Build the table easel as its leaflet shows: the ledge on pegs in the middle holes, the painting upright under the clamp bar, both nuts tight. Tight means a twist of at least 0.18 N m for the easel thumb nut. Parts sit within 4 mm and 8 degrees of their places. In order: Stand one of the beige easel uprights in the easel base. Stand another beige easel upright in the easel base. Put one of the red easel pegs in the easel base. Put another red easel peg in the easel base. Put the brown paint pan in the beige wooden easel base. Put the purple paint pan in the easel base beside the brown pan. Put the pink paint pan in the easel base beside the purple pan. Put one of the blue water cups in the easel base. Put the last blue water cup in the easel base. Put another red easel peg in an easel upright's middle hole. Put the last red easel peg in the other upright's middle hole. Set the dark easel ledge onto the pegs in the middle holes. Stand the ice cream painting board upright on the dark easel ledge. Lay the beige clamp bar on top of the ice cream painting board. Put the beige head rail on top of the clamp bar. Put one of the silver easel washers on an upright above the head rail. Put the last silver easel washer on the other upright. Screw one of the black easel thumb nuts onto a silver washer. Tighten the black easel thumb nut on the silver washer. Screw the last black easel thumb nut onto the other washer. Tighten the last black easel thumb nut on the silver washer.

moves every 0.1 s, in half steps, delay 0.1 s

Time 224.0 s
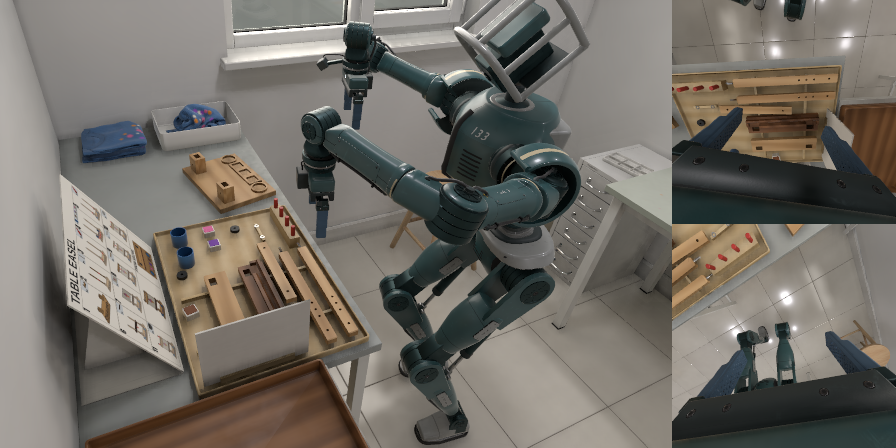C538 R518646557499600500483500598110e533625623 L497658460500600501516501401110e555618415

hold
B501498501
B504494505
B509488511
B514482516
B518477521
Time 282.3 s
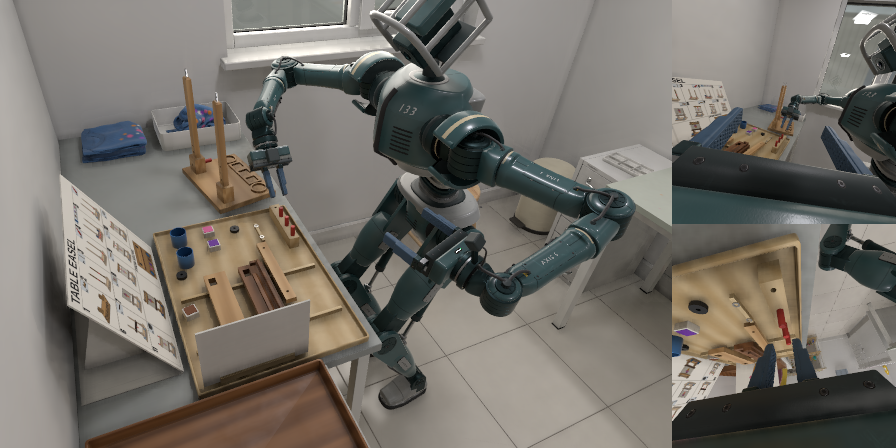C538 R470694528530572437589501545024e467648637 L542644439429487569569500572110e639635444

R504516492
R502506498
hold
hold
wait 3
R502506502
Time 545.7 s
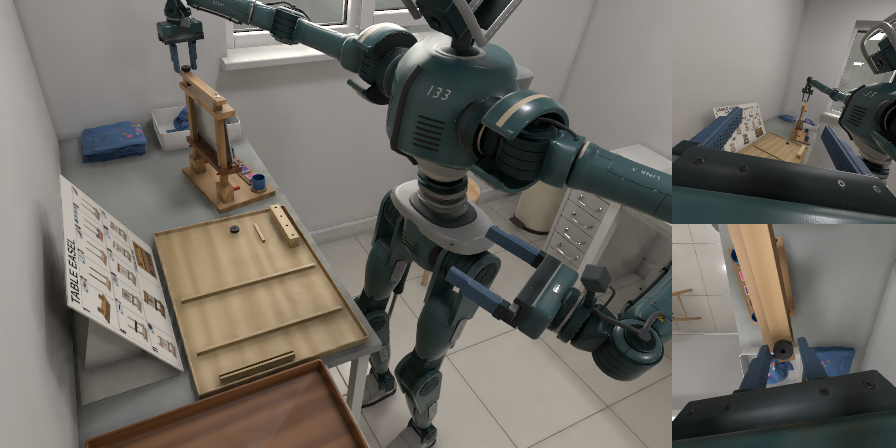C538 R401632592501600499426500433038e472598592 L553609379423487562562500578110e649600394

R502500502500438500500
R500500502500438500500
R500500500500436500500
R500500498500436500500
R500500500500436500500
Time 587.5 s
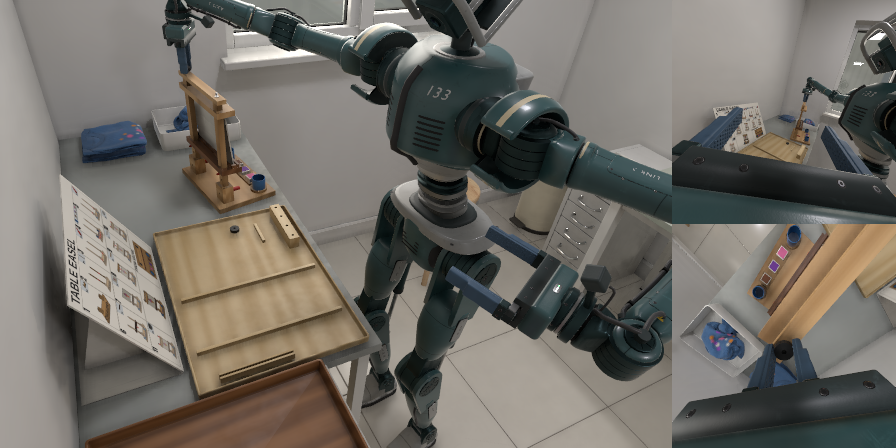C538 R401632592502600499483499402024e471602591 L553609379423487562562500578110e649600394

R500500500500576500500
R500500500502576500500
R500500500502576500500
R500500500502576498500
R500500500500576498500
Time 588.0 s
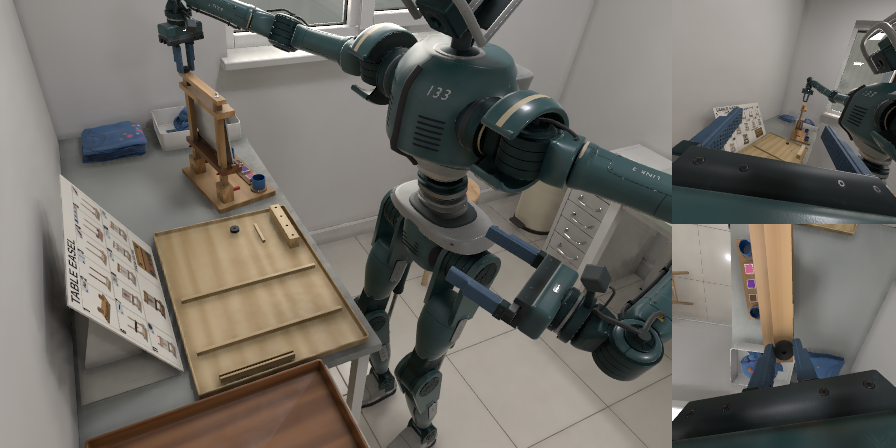C538 R401632592501600498429500430024e471602591 L553609379423487562562500578110e649600394

R500500500500576498500
R502500500502576498500
R502500500502576498500
R500500500500576500500
R500500500500576500500
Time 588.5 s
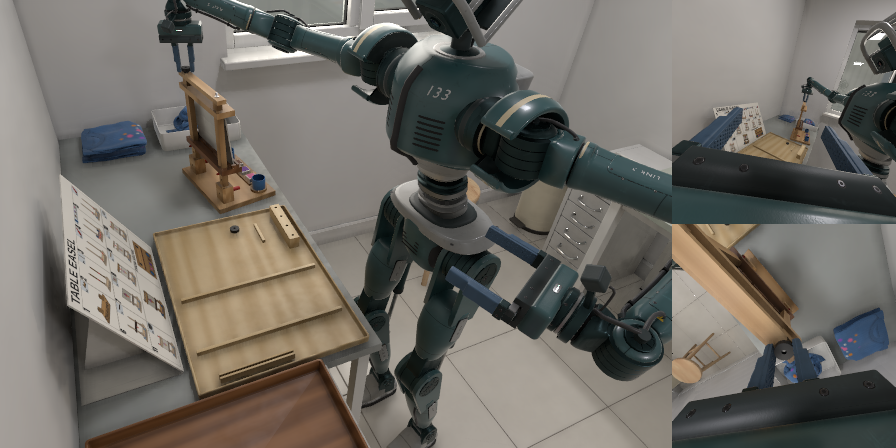C538 R401632591501600498400501492024e471603591 L553609379423487562562500578110e649600394

R500500500500576498500
R500500500502576498500
R500500500502576498500
R500500500500576500500
R500500500500576500500
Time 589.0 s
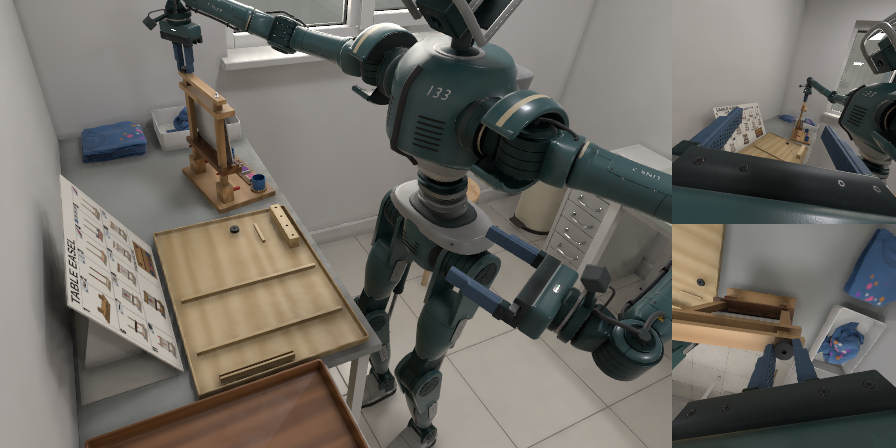C538 R401632590500600499418501557024e470603590 L553609379423487562562500578110e649600394

R500500500500568500500
R500500500500542500500
hold
hold
R500500500500500500515
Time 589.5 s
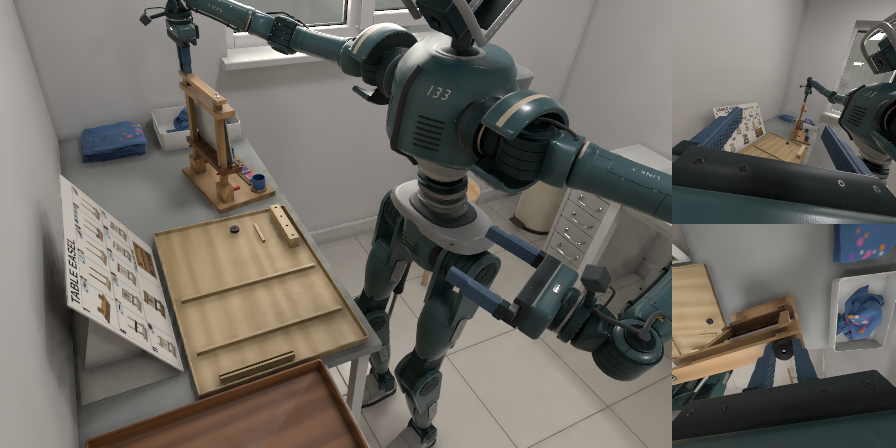C538 R401632590500600499446501584024e470604590 L553609379423487562562500578110e649600394

R500500500500500500514
hold
hold
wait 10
R500500500500494500500
R500500500500472500500
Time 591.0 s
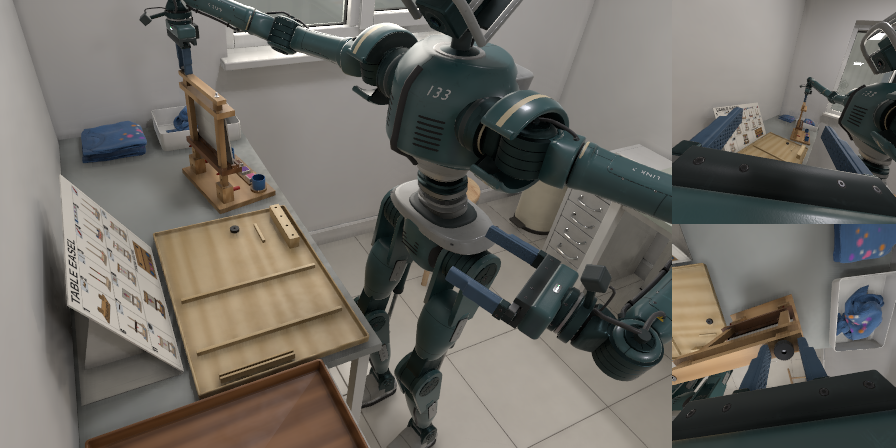C538 R401632590500600499446501584038e470604590 L553609379423487562562500578110e649600394

R500500500500450500500
R500500500500438500500
R500500500498436500500
R500500500498436500500
R500500500500436502500
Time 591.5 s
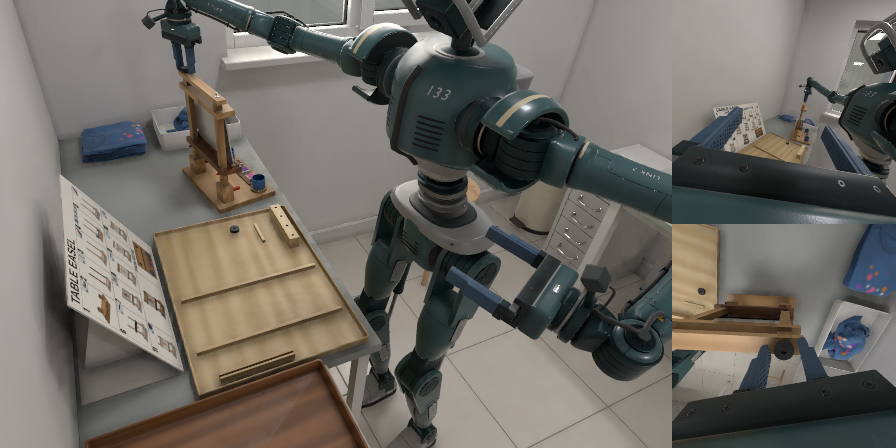C538 R401632590501600498416501555038e470603590 L553609379423487562562500578110e649600394

R500500500500436502500
R500500500500436500500
R500500500500436500500
R500500500500436500500
R500500502498438500500
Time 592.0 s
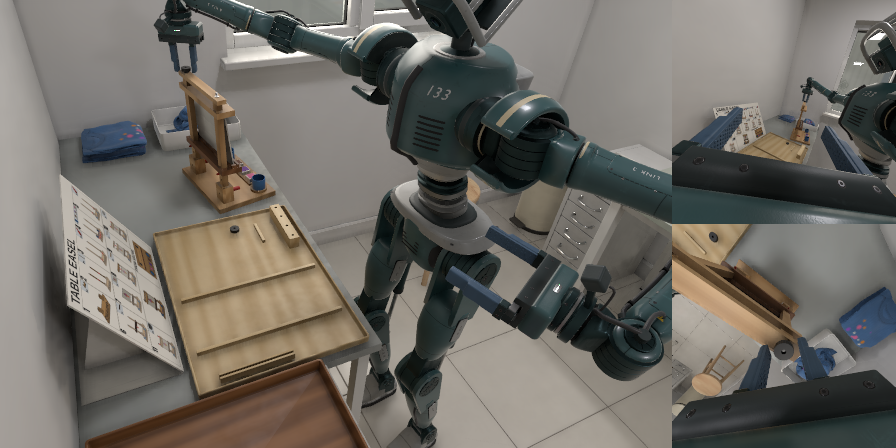C538 R401633591501600498400501494038e470603590 L553609379423487562562500578110e649600394

R500500500498436500500
R500500500500436502500
R500500500500436502500
R502500500500438500500
R500500500500436500500
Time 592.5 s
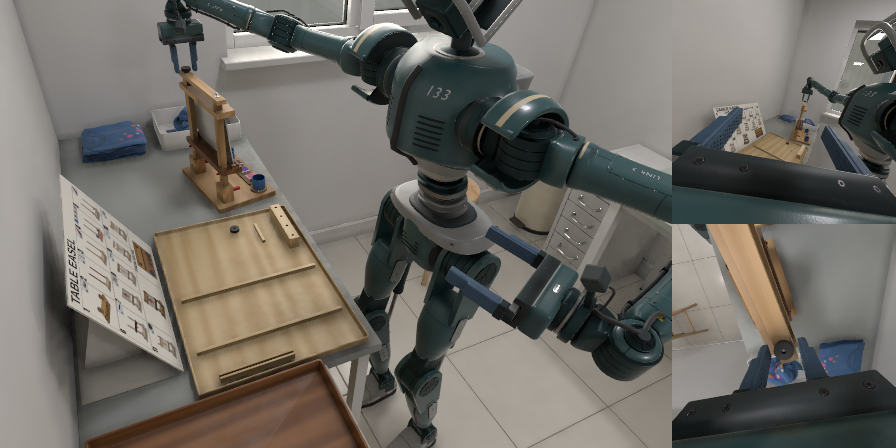C538 R401633592502600498420500440038e471602591 L553609379423487562562500578110e649600394

R500500500500436500500
R500500500498436500500
R500500500498438500500
R500500500500436502500
R500500500500436502500
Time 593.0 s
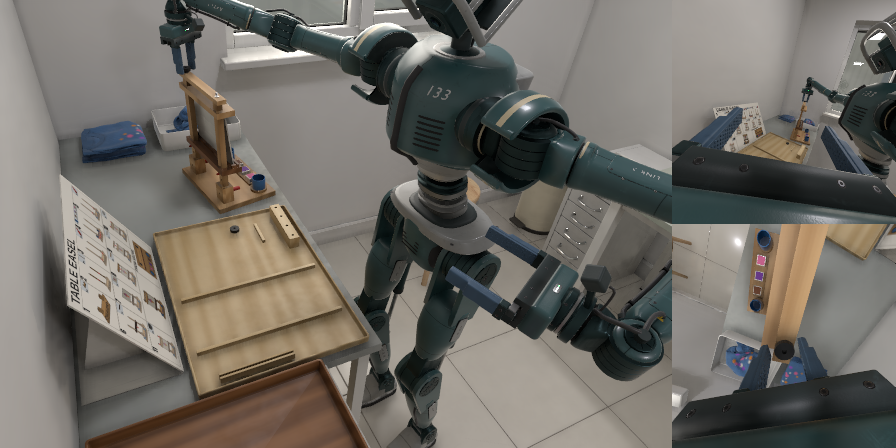C538 R401633592502600499466499406038e471602591 L553609379423487562562500578110e649600394

R500500500500436500500
R498500500500436500500
R498500500500436500500
R500498500498438500500
R500500500498436500500
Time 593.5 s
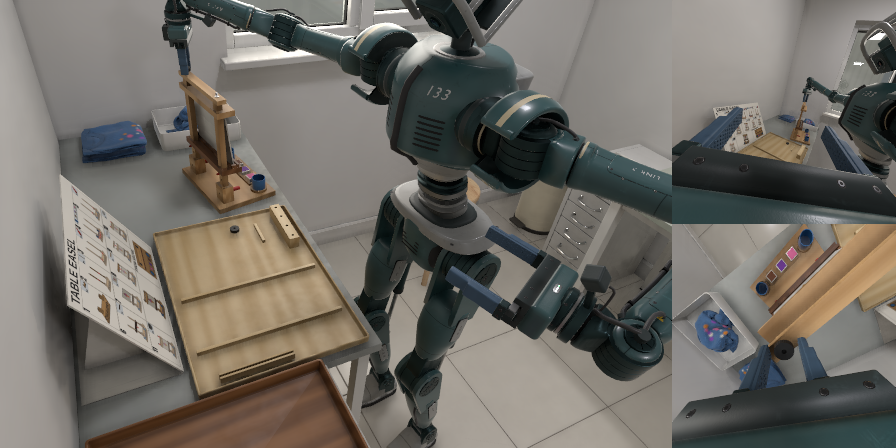C538 R400633592502600500518499402038e471602591 L553609379423487562562500578110e649600394

R500500500500442500500
R500500500500464500500
hold
hold
hold
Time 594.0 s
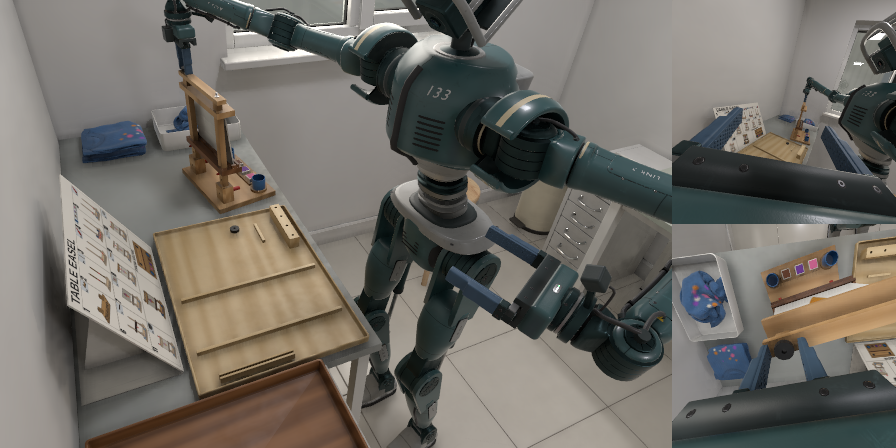C538 R400632592502600500554499416038e471602591 L553609379423487562562500578110e649600394

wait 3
R502500500500500500496
hold
R500500500500500500496
hold
R500500500500500500496
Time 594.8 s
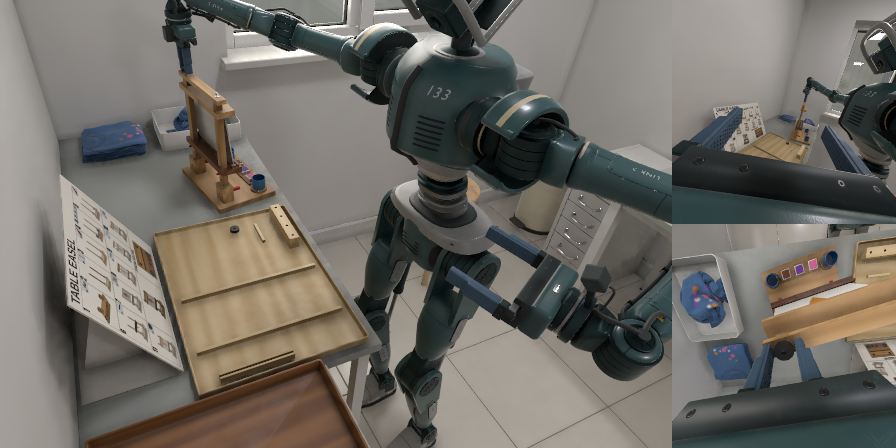C538 R400632592502600500554499416030e471602591 L553609379423487562562500578110e649600394

R500500500
R500500500500500500496
hold
R500500500500500500496
hold
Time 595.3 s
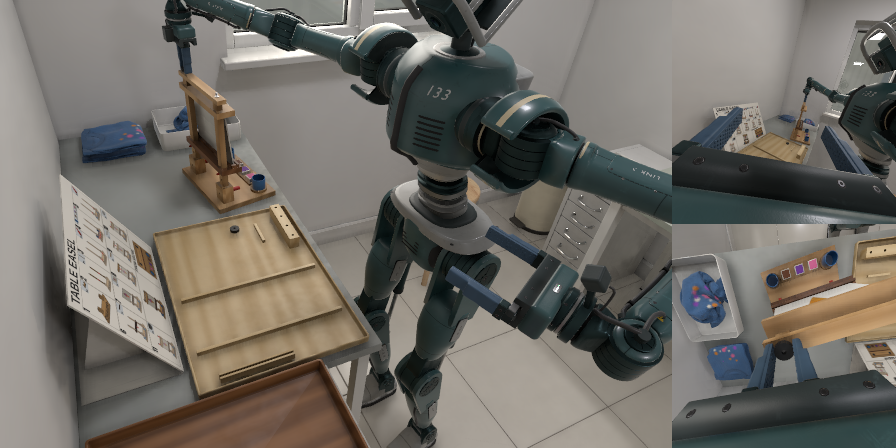C538 R400632592502600500554499416024e471602591 L553609379423487562562500578110e649600394

hold
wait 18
R500500500500508500500
R500500500500536500500
R500500498500566500500
R500500498502580500500
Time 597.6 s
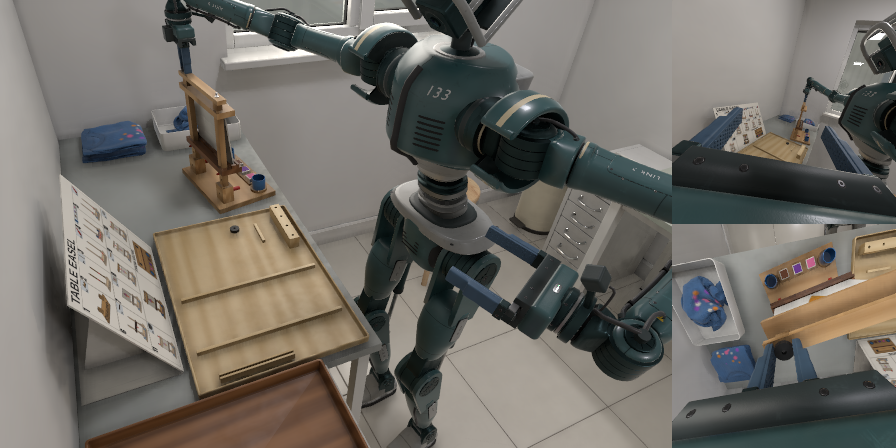C538 R400632592502600499539499408024e471602591 L553609379423487562562500578110e649600394

R500500500502582500500
R500500500502582500500
R500500500500582500500
R500500500500582498500
R500500500502584498500
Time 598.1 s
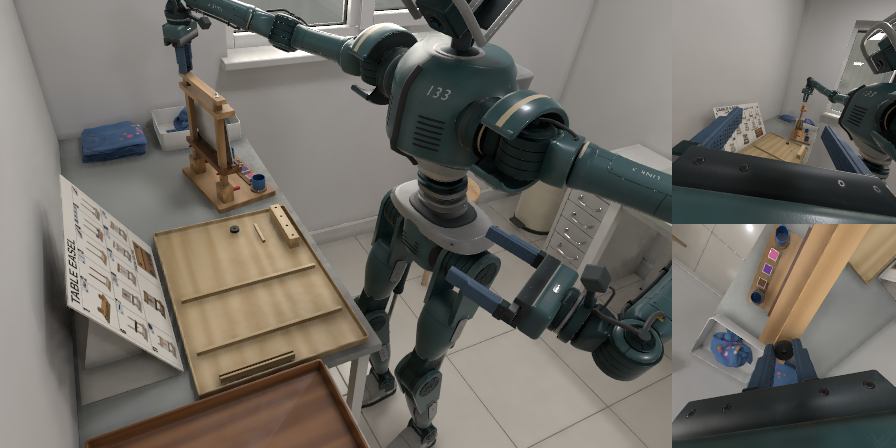C538 R401632592502600498466499406024e471602591 L553609379423487562562500578110e649600394

R500500500502582498500
R500500500502582500500
R500500500502582500500
R500500502500582498500
R498500500500582498500
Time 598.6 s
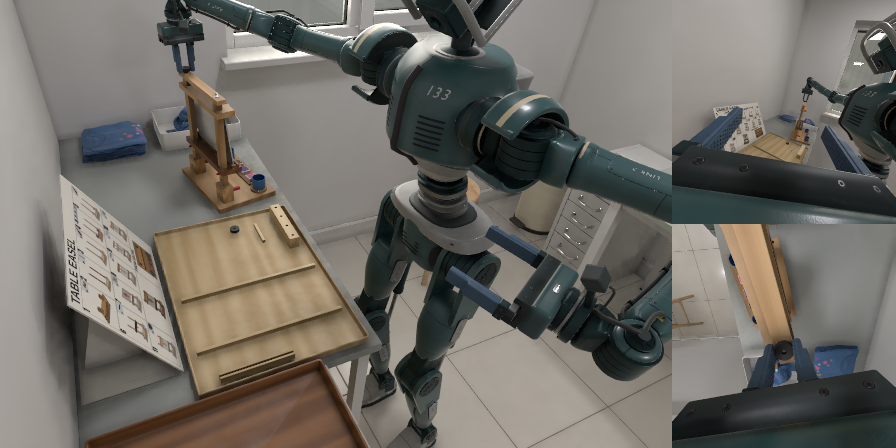C538 R401632591501600498415500448024e471603591 L553609379423487562562500578110e649600394

R500500500502582498500
R500500500502582500500
R500500500500582500500
R500500500500582498500
R498500500500582498500
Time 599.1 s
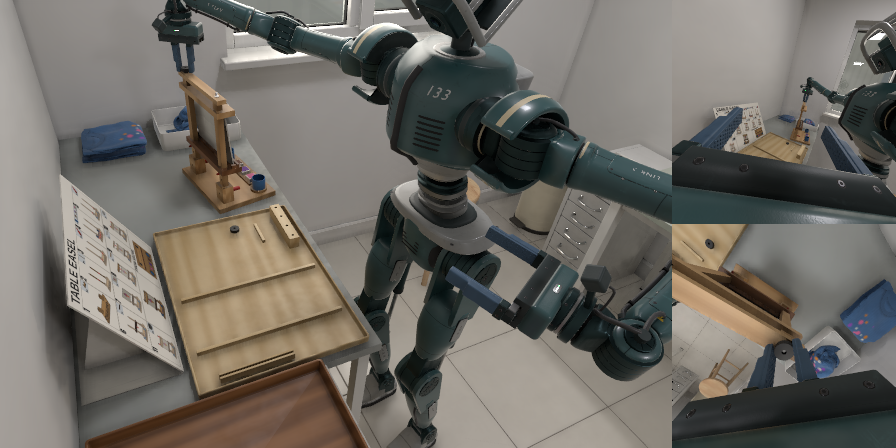C538 R401632591500600498402501520024e470603590 L553609379423487562562500578110e649600394

R500500500502584500500
R500500500502582500500
R500500502500574500500
R500500502500546500500
R500500500500518500500
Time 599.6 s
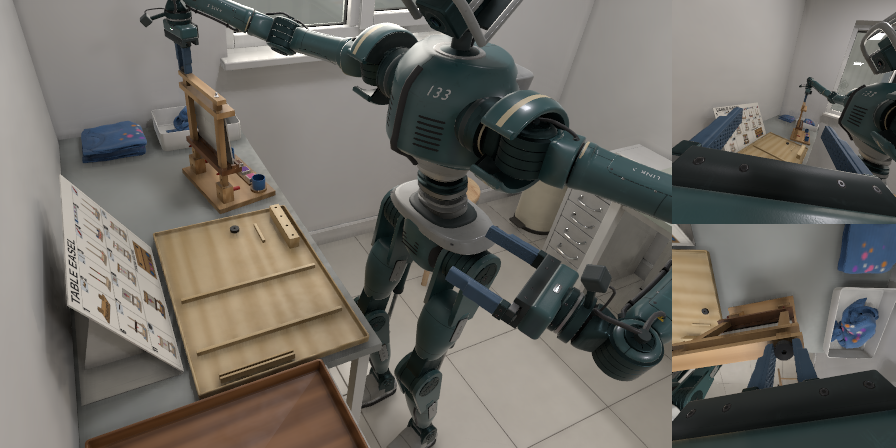C538 R401632590499600498444501583024e470604590 L553609379423487562562500578110e649600394

hold
hold
R500500500500500500515
R500500500500500500514
hold
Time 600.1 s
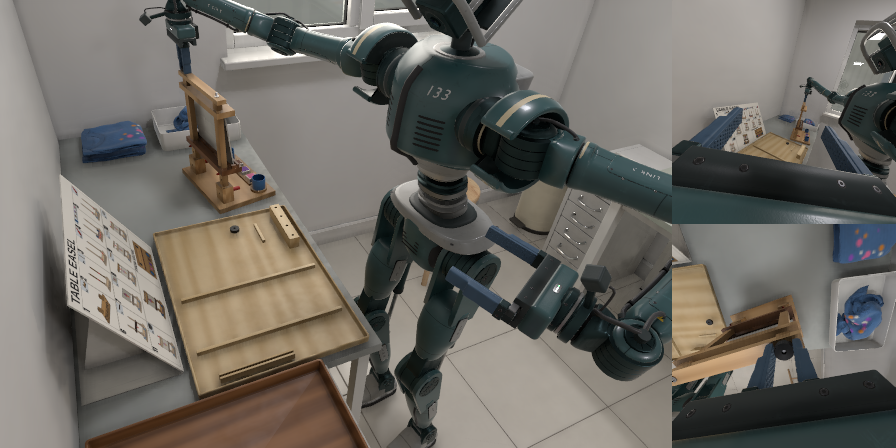C538 R401632590499600499447501585033e470604590 L553609379423487562562500578110e649600394

hold
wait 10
R500500500500494500500
R500500500500472500500
R500500500500450500500
R500500500500438500500
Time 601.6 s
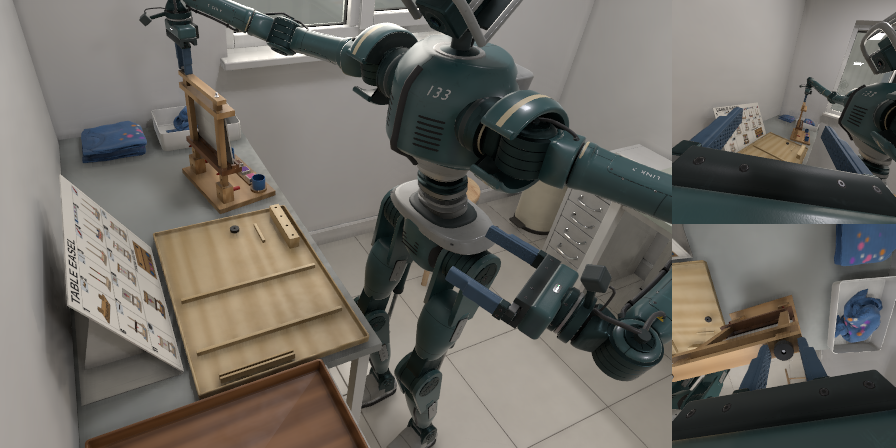C538 R401633590500600499436501577038e470604590 L553609379423487562562500578110e649600394

R502500500498436500500
R502500500498436500500
R500500500500436502500
R500500500500436502500
R500500502500436500500
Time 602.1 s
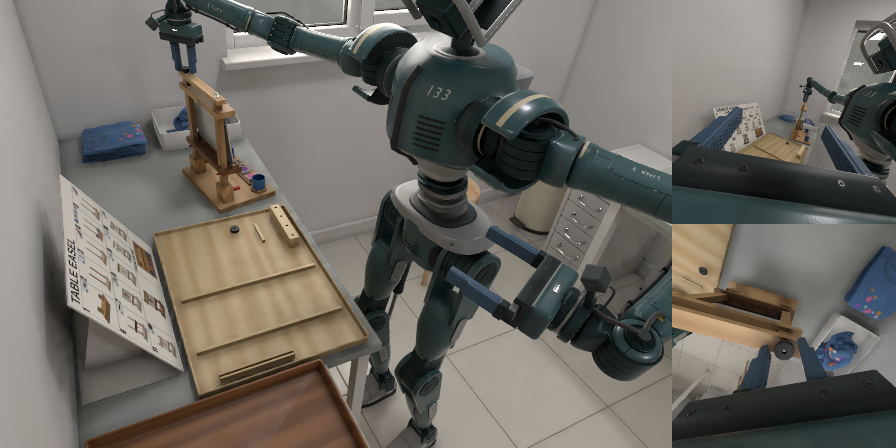C538 R401633590500600498404501529038e470603590 L553609379423487562562500578110e649600394

R500500502500436500500
R500500500500436500500
R500500500500436500500
R500500500498438500500
R500500498498438500500
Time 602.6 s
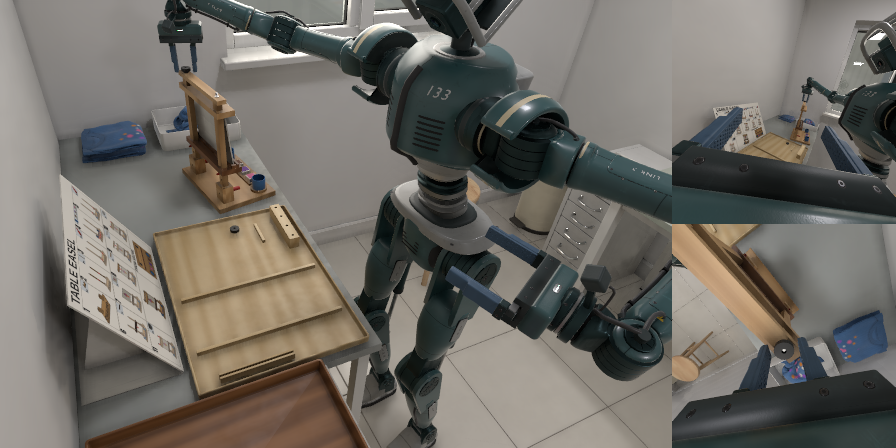C538 R401633592501600498404501471038e470603590 L553609379423487562562500578110e649600394

R500500498500436502500
R500500500500436502500
R502500502500436500500
R500500502500436500500
R500500500498436500500
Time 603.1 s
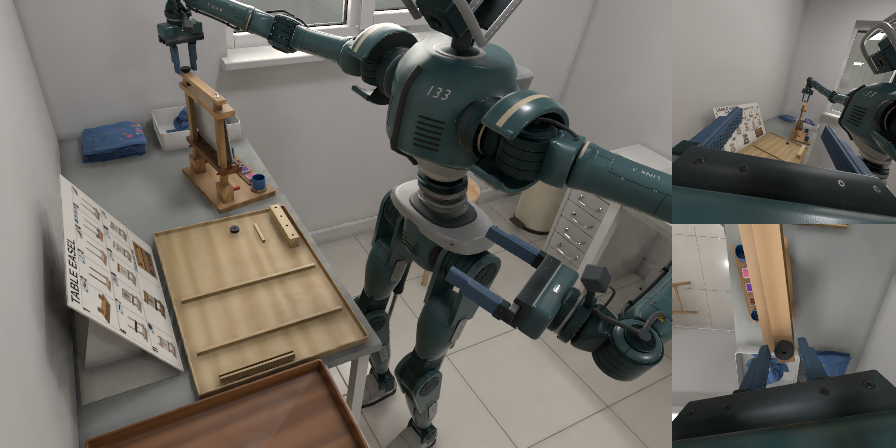C538 R401633592502600498436500423038e470603590 L553609379423487562562500578110e649600394

R500500500498438500500
R500500500500436500500
R500500500500436502500
R500500500500436502500
R502500500500436500500
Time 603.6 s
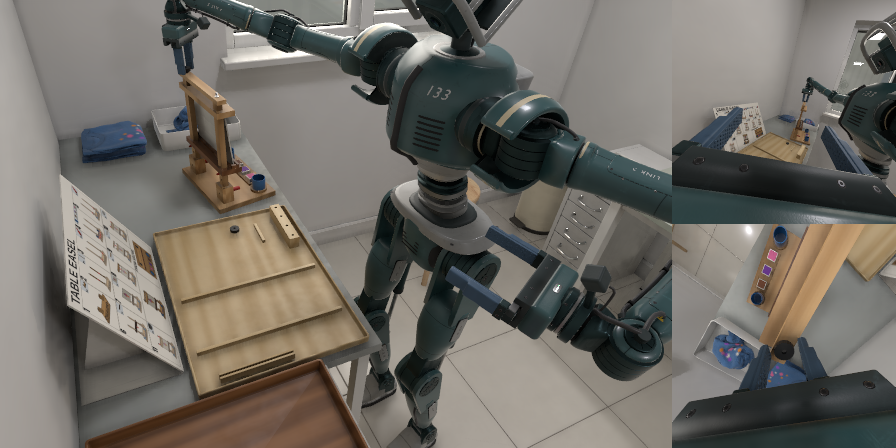C538 R400633592502600499488499401038e471602591 L553609379423487562562500578110e649600394

R500500498498436500500
R500500500498436500500
R498500500500438500500
R500500500500444500500
R500500500500464500500
